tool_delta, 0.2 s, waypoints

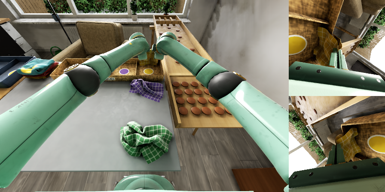R 79 316 622, -10 58 81, -15 79 -59, 3. L -5 318 621, 10 58 81, -14 -80 59, 3. Base. Head 0 52. Camera 1206, 0 78 62, 100 0 0

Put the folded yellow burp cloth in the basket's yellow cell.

R501516495494500500497 L503484494507500500497 B500500500 E500500
